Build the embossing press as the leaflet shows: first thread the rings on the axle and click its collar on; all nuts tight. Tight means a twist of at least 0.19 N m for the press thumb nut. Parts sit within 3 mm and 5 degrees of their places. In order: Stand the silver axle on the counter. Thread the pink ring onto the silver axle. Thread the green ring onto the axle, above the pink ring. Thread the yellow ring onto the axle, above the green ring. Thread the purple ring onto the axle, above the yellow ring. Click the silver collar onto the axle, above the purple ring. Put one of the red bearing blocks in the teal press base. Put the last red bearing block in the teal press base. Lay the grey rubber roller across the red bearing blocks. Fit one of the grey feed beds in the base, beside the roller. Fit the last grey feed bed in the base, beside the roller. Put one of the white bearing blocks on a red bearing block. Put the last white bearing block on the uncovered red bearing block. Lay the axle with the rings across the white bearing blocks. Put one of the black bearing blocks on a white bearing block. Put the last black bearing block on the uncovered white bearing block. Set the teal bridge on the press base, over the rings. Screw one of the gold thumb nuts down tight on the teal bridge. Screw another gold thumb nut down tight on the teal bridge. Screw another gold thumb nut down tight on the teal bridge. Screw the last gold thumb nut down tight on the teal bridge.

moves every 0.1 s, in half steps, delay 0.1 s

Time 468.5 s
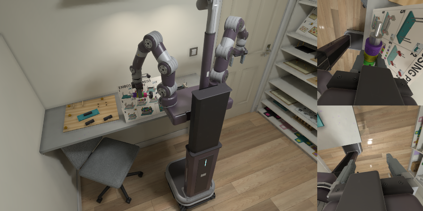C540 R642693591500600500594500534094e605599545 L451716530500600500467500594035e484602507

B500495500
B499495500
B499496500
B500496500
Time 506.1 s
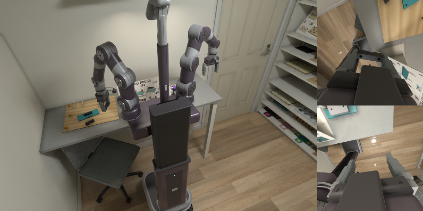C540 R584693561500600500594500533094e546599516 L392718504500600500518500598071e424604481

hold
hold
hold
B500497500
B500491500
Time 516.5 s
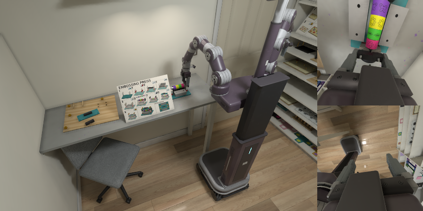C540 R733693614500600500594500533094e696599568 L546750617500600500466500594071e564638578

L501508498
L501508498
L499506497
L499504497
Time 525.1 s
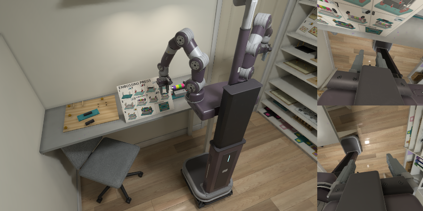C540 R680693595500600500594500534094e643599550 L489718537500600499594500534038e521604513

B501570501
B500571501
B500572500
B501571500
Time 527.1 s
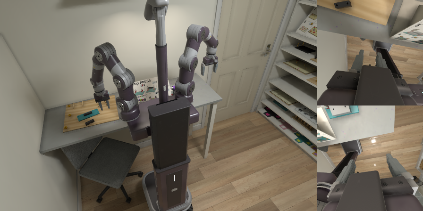C540 R582693562500600500594500534094e545599516 L392719502500600500594500535038e423604479

hold
hold
hold
L489504503500508500500
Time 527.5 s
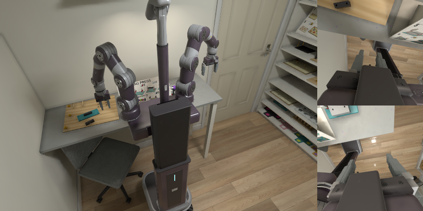C540 R582693562500600500594500534094e545599516 L392719502500600500594500535038e423604479

L480510508500516500500
L470516513500524500500
L465518518500530500500
L460520518500532500500
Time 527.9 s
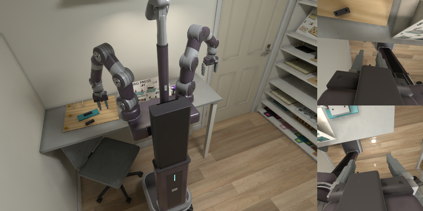C540 R582693562500600500594500534094e545599516 L386722505501600499598500518038e417607483

L460522518502534501500
L461520517502534501500
L463520517501532503500
L463520517501532503500
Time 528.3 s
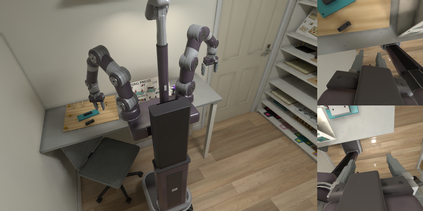C540 R582693562500600500594500534094e545599516 L377727509501600500600499492038e409612488

L461520517500534500500
L460520518500534500500
L460520518502532501500
L462520519502532501500
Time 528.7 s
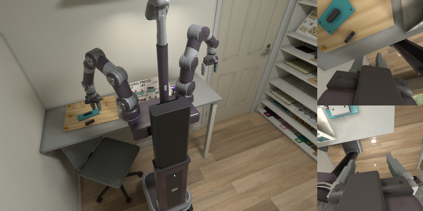C540 R582693562500600500594500534094e545599516 L368731514501600500594499467038e402617492

L462520519501532503500
L463522517501532503500
L463522515500532500500
L461528515500532500500
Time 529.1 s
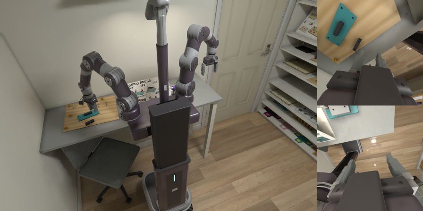C540 R582693562500600500594500534094e545599516 L360737518501600499583499444038e395624496

L460538514501534503500
L458548511501534503500
L461558510501530503500
L472568508502522501500
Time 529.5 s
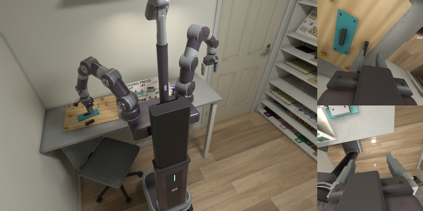C540 R582693562500600500594500534094e545599516 L351747521501600499567499425038e387635499

L484570503502512501500
L494554500501506503500
L499534497
L503516497
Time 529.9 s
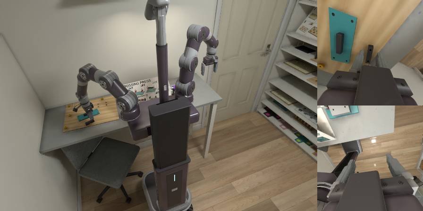C540 R582693562500600500594500534094e545599516 L348760522501600500561499421038e382645501

hold
hold
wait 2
L501500498
L501504498
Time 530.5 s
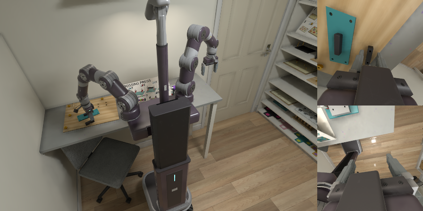C540 R582693562500600500594500534094e545599516 L349760522500600500562500421038e382646501

L501508498
L501508498
L501508498
L501508498
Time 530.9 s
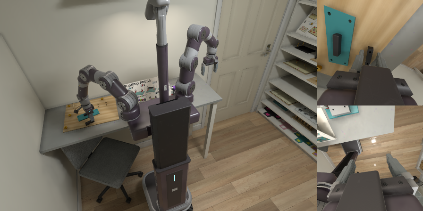C540 R582693562500600500594500534094e545599516 L349762522500600500562500421038e382647502

L501508498
L503508499
L503508499
L503506499
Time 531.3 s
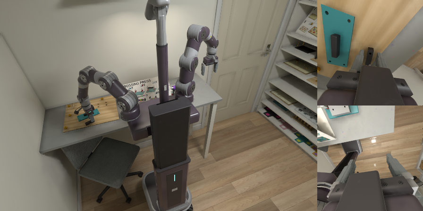C540 R582693562500600500594500534094e545599516 L349765522500600500562500421038e381649502

L501506498
L501508498
L501508498
L503506499
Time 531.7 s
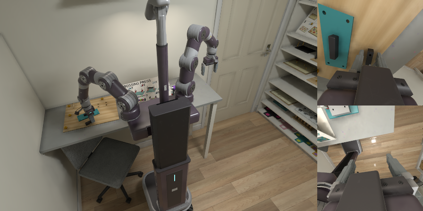C540 R582693562500600500594500534094e545599516 L349767522500600500562500421038e381651502

L503504499
hold
hold
L501498498
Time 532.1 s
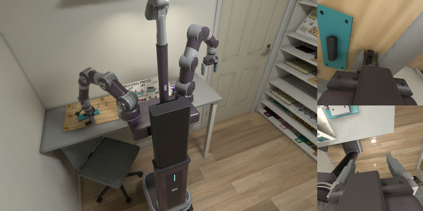C540 R582693562500600500594500534094e545599516 L349768522500600500562500421038e380651503

hold
hold
L501498498500498500462
hold
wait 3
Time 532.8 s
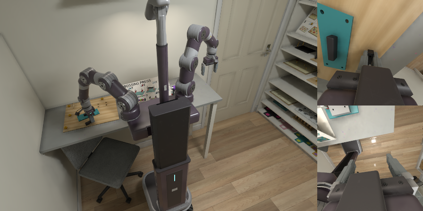C540 R582693562500600500594500534094e545599516 L349768522500600500562500422017e380651503

hold
L501492498
L501486498
L503480499
L503474499
L501464498
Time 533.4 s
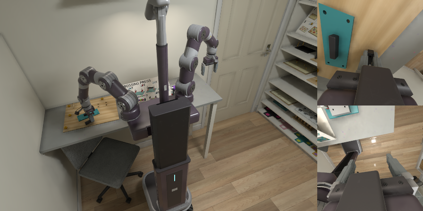C540 R582693562500600500594500534094e545599516 L349765522500600500562500422017e381648502

L501460498
L508460494500494500500
L518460491500484500500
L525450487498476499500
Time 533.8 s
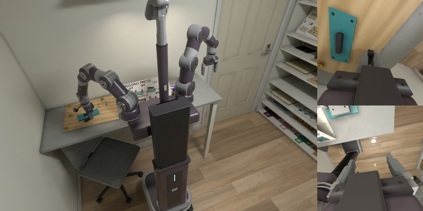C540 R582693562500600500594500534094e545599516 L350756521500600500565500424017e384640500

L533440482498470499500
L538438481500468500500
L540444482501468498500
L538454481499468497500
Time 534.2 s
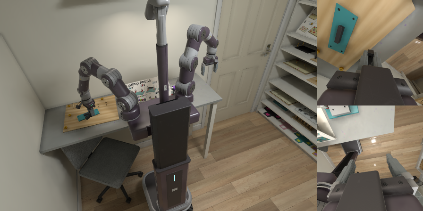C540 R582693562500600500594500534094e545599516 L357744518499600500581501441017e392628496

L538464481499468497500
L538470481500468500500
L540470482500468500500
L540470480499468497500
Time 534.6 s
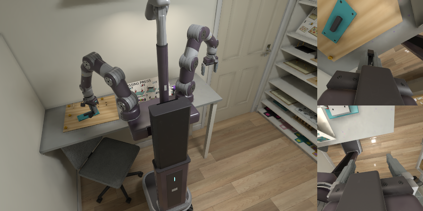C540 R582693562500600500594500534094e545599516 L365736514499600500593501463017e399620493

L540472480499468497500
L540472480500468500500
L540472480500468500500
L540472482501468498500
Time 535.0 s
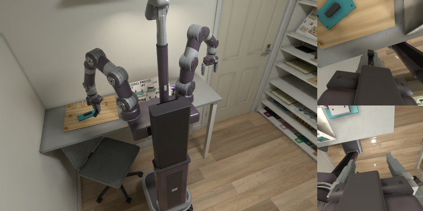C540 R582693562500600500594500534094e545599516 L374730510499600500599501487017e407613489

L540472482499468497500
L540470480498468499500
L540470480500468500500
L540472482501468498500
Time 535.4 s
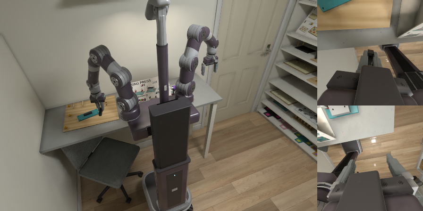C540 R582693562500600500594500534094e545599516 L383724506499600499599501512017e416608484

L538474481501470498500
L528480484501478498500
L518488491499486497500
L508494496498492499500
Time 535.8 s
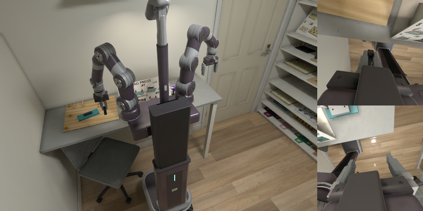C540 R583693562500600500594500534094e545599516 L391719502500600500595500531017e423604479

hold
hold
hold
hold
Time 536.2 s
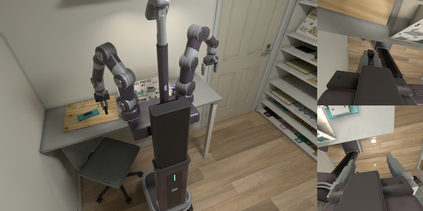C540 R582693562500600500594500534094e545599516 L391719502500600499594500533017e423604479

B500499500
B500494500
B500487500
B500481500
B500474500
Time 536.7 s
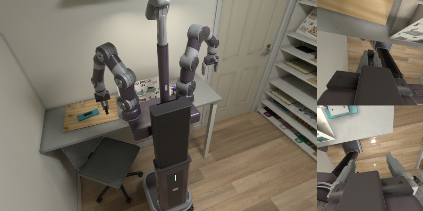C540 R585692563500600500594500534094e550599518 L394719503500600500594500533017e428604481

B499468500
B499462500
B500457499
B500451499
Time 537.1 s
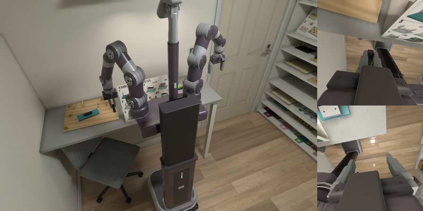C540 R600693568500600500594500534094e566599523 L408719508500600500594500533017e443604486

B499447500
B499443500
B499440500
B499436500
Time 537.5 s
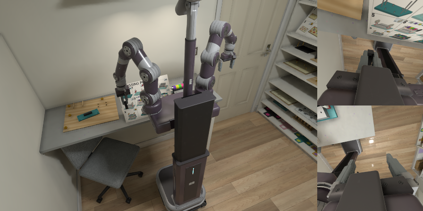C540 R623693576500600500594500534094e589599531 L431719516500600499594500533017e467604495

B499434500
B499432500
B499431499
B499431499
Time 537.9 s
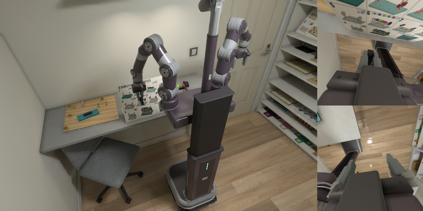C540 R651693585500600500594500534094e618599541 L459719526500600499594500533017e495604504

B500431500
B500431500
B499433500
B499434500
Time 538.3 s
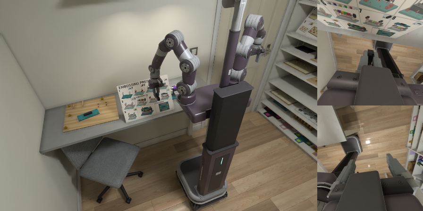C540 R680693595500600500594500534094e646599551 L488718536500600499594501533017e524604514

B499438499
B499441499
B499445500
B499450500
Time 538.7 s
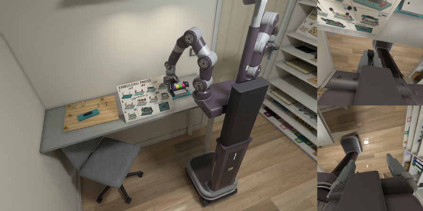C540 R706693604500600500594500533094e671599559 L515718545499600499594501533017e549604523

B500455500
B500460500
B500465500
B499471500
